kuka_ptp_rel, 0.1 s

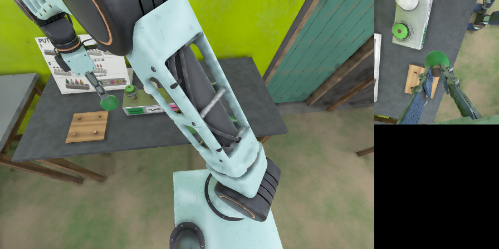R joints -52 33 -6 80 4 68 104, 403 418 1090, 0 0 -100, -85 -53 0, 20. Torso joints 411. Base. Head -5 60. Camera -14 130 1530, 49 -4 -87, -8 -100 0

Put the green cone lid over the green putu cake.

PTP_REL {A1 0.54, A2 0.29, A3 -0.03, A4 -0.48, A5 0.06, A6 0.19, A7 -0.56}
GRIP(13.9)
